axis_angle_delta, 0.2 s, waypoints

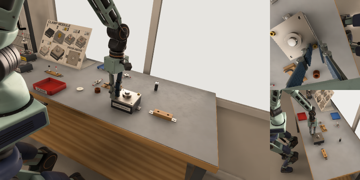R 389 -161 77, 0 0 -100, -100 5 0, 21. Base. Camera -116 -554 468, 76 43 -49, 54 -83 11

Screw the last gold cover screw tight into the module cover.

rotation: 0.00 0.00 1.00 25.5
base: 0.0 0.0 0.0
